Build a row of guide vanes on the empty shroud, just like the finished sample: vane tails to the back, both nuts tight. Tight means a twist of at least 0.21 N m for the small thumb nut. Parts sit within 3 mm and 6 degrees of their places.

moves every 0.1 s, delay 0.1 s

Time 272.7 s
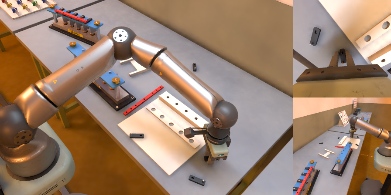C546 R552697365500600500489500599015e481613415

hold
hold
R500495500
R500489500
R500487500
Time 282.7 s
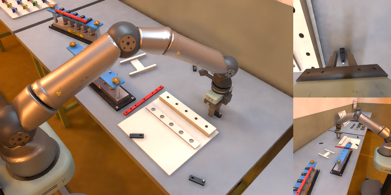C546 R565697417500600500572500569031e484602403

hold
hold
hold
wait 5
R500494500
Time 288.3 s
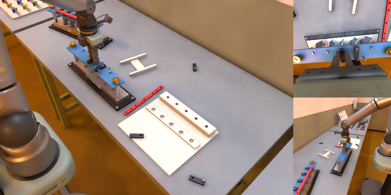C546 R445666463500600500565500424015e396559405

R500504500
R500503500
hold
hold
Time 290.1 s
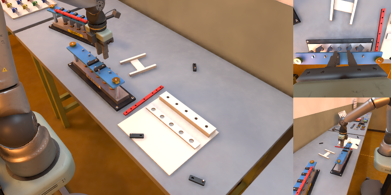C546 R460662466501600505573503432030e405560409

R551509511505490498500e529513520
R551508510505490498500e532514518
R551509511505490498500e534515516
R551508511506490498500e535516514
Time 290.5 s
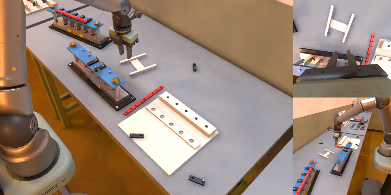C546 R480666470502599511582505443030e415565416

R552508511506490497500
R551509511505490497500
R551509511505490497500
R551508511506490497500
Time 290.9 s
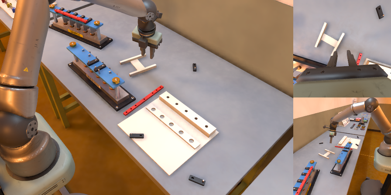C546 R503670475502598519590506457030e432573422

R551508511506490497500
R551508511505490496500
R550508511505490496500e538532503
R550508511505491496500
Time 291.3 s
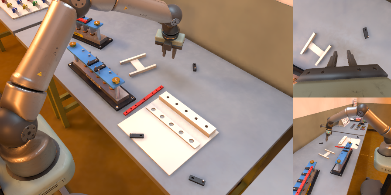C546 R526674480503596527596505472030e450585424

R550509512505491496500
R548512511505491497500
R542515510505492497500
R526518506504495498500
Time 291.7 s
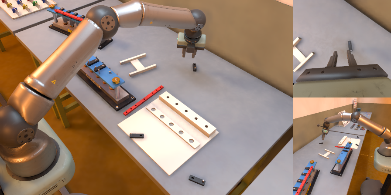C546 R551679485503594535599501488030e473609421

R510517503502498499500
R502510503
hold
hold
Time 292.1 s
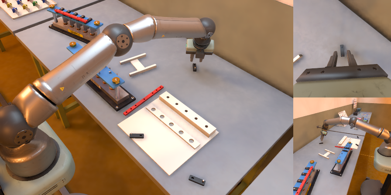C546 R556685486503593537600500491030e476614421

hold
hold
R500508503
R500516506
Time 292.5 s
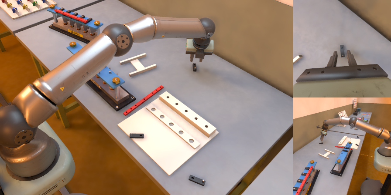C546 R556685486503593537600500491030e476614421

R501520507
R501519507
R501516506
R500512505
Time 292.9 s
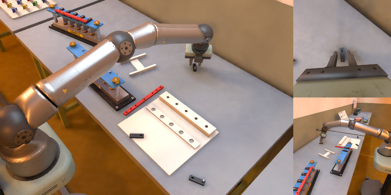C546 R556694490503593537600500491030e478621422

R500506503
hold
hold
R500500500500500500470
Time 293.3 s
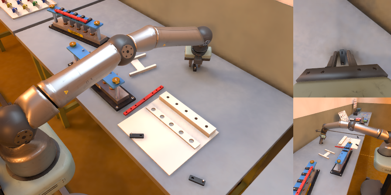C546 R556696491503593537600500491030e478624422

R500500500
hold
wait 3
R500494500
R500489500
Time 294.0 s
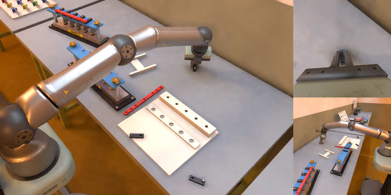C546 R556696491503593537600500491016e478624422

R500487500
R500489500
R500493500
hold
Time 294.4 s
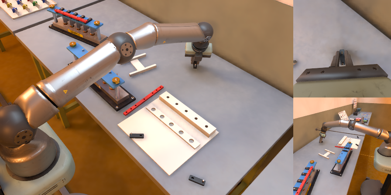C546 R556691491503593537600500491016e478622422

hold
hold
R498491500
R494483500500501500500
R479480499500504500500e475460510
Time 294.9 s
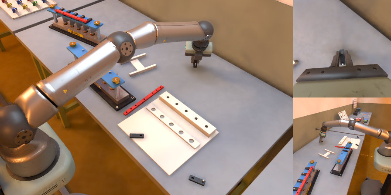C546 R556689491503593537600500491016e478620422

R464483498499506500500
R454484497499508500500
R450487496499509500500
R448489496499509500500
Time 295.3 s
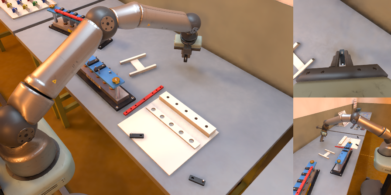C546 R542681490507593537598500482016e463599426

R447489497499508501500
R449490497498508501500e455469499
R449490497498509501500e455474499
R448489498499509501500e456475495
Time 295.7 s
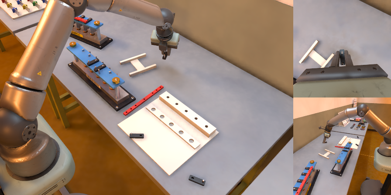C546 R519676488511593535595500469016e443581425

R449489497499509500500
R449489497499509500500
R448489497500509500500
R448489497500509500500
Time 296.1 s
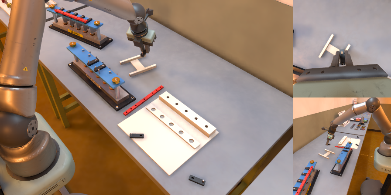C546 R495671487516593532590500456016e423570422

R448490498500509500500
R449490498500509500500e457490487
R449489497500508500500e456493486
R448489497500508500500e458494483
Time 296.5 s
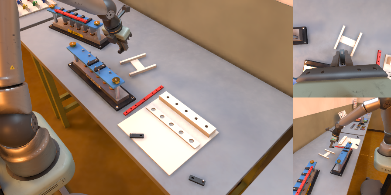C546 R472666486521593530583500444016e405564415

R448489497500509500500
R449489498500509500500
R449490498500509500500
R451494497500509500500
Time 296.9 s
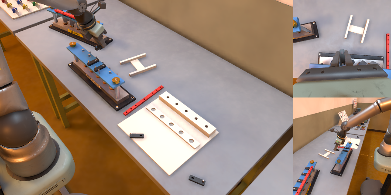C546 R449661484525593528575500433016e386561406

R456499498500508500500
R471507499
R487514499500502500500
R497511500500501500500
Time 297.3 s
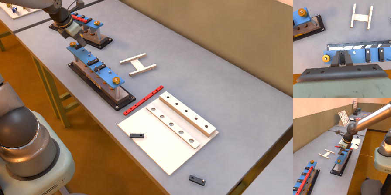C546 R431661483528593525567500426016e372564401

hold
hold
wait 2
R501500500
R501501500
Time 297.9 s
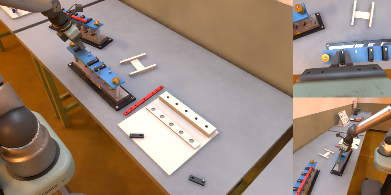C546 R430664483528593525566500425016e371565402

R501503500e497502502
R500504499
R499504500
R500504500
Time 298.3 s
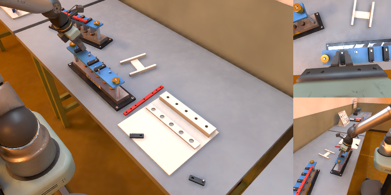C546 R430665483528593525566500425016e371565403

hold
R500501500
hold
hold
R500503500
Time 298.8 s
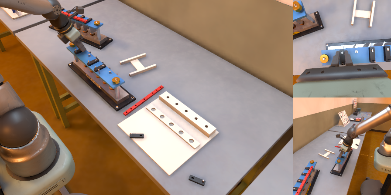C546 R430666483528593525566500425016e371566403

R500505500500500500514
R500504500500500500510
hold
hold
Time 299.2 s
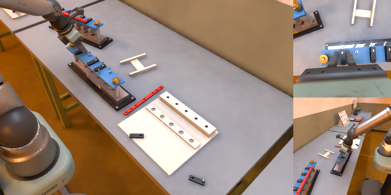C546 R430667483528593525566500425025e371566404

hold
hold
R501491500
R502482498
R506473491500501501500
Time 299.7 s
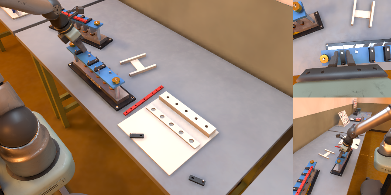C546 R430665483528593525566500425026e371565403

R513470483500504502505
R522481472500507503500
R529495464500509504500e515488484
R532502460500510504500
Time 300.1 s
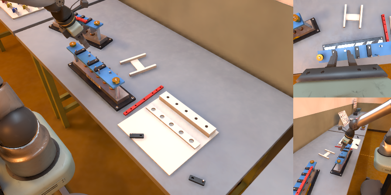C546 R438655473527594523560502420031e375559395

R532504459499509504500
R532505459499509504500
R532505459500510504500
R531505459500510504500
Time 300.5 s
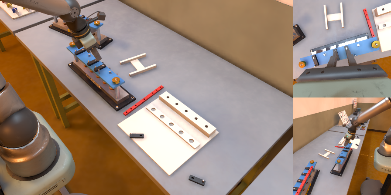C546 R452657455523595519548506412031e384554388

R532505459500510504500
R532505459500510504500
R531504459499510504500
R532504459499510504500
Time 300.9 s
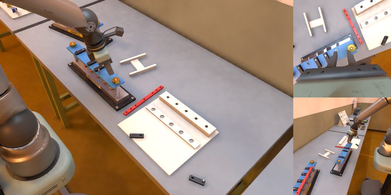C546 R466659436520597516533509406031e395550383

R532505459500510504500e523496495
R532504459500510504500
R531504460499509504500
R531504460498509503500e519502507
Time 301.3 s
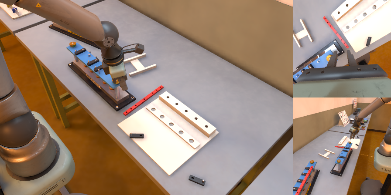C546 R481661418515598513518511402031e405549380

R531504461498510503500e516505517
R531505461499510503500e519506520
R532505459499510503500e524507521
R532504458498510503500e528509522
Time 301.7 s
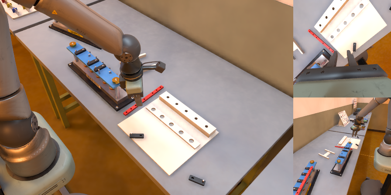C546 R494663400512599510503510400031e414550385

R532504459498510503500e531511521
R532504458498510503500e535513518
R532504458498510502500e538515515
R532505459499511502500e540517512
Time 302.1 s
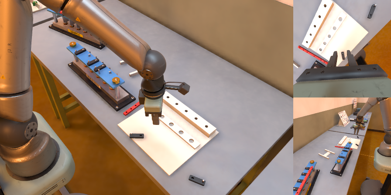C546 R509665382508600506487506401031e429555394

R532504459499511503500
R532504459498510503500
R532505459498510502500
R530509461499510502500
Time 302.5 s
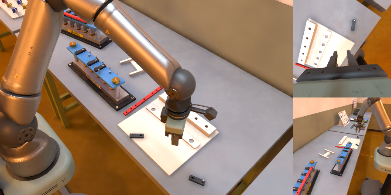C546 R523667363504600502471503404031e448563397

R529515462499509503500e543527495
R524526469499507502500
R517535479499505501500
R508532488499503500500
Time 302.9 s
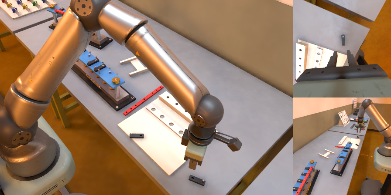C546 R535676348500600501459501409031e467575395

R503524496
R500512500
R500504500
hold
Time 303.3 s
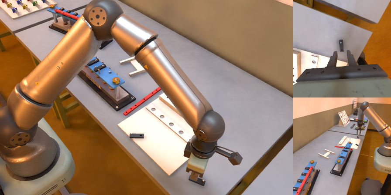C546 R536685346500600500458500409031e474581393

hold
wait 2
R500508500
R499516500
R499521500
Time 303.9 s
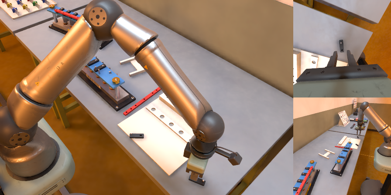C546 R536686346500600500458500409031e474581393

R499521500e509512503
R500518501
R500513500
R500506499
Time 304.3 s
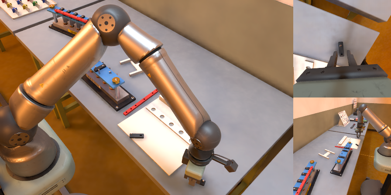C546 R536695347500600500458500409031e478586394

R500502500
hold
R500500500500500500470
hold
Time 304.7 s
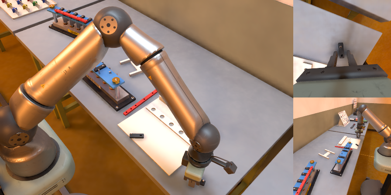C546 R536697347500600500458500409031e478587394

hold
hold
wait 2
R500494500
R500489500
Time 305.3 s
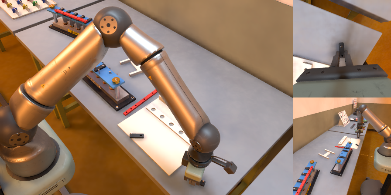C546 R536697346500600500458500409016e478586394

R500487500
R500488500
R500493500
hold
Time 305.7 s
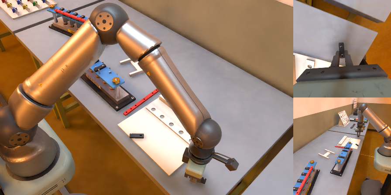C546 R536692346500600500458500409016e476584394

hold
hold
R499491502500501500500
R496483506500504500500
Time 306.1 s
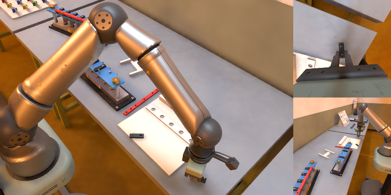C546 R536691347500600500457500409016e476584394

R486479517500510500500
R477480529500517500500
R472483537500521500500e465487530
R470486540500523501500
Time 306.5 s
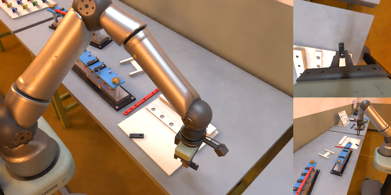C546 R527681358501600500437501422016e463576403

R470487541500524501500
R469486541500524501500
R469487541500524501500e457494525
R469487541500524500500e455497525
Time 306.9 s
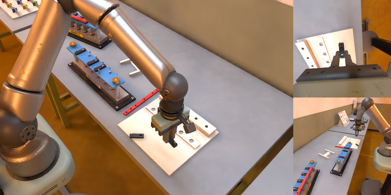C546 R515676374500600500415500447016e449573412

R469487541500523500500e454499523
R469488541501523501500e454502521
R470488541500524501500
R470487541500524500500
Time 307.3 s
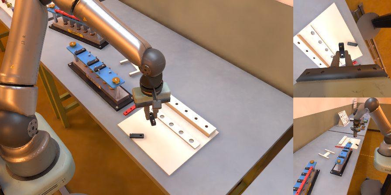C546 R501670393500600500402500481016e428572422

R469487541500524500500
R469487541500524501500
R469487541500524501500e454518515
R469487541501524500500e455520513
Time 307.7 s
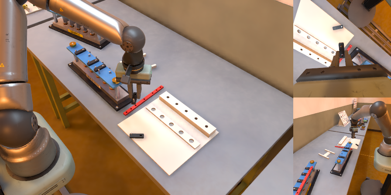C546 R487664411500600499402500518016e406576429

R470487541501524500500
R470487541500524501500
R470488541500524501500
R470491540500523500500
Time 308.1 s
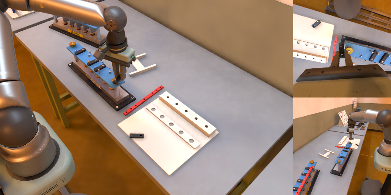C546 R473658430500600500415500553016e386585434

R474502535500520500500
R479514528500516501500e481524507
R488520516501510501500
R496519506501504500500
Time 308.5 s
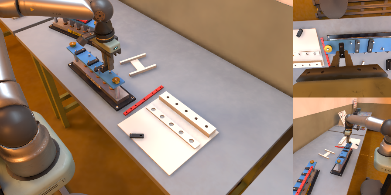C546 R463661444500600499433500574016e373596436

R499511501
hold
hold
hold
hold
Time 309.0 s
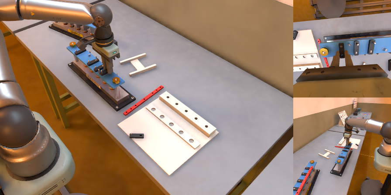C546 R462665445500600500434500575016e372598437

R501500500499500500500
R501501501
R501502501
R500503500500499500500
R500504500
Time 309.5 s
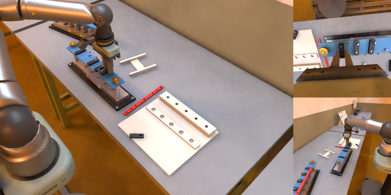C546 R462665445500600499434500575016e373599437

R500504500
R500503500
hold
hold
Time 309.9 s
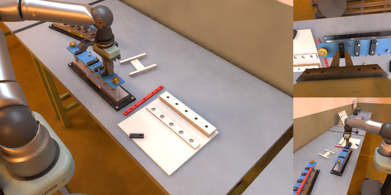C546 R462667445500600499434500575016e373599438

hold
R501503500
R501505500500500500514
R500504500500500500509
hold
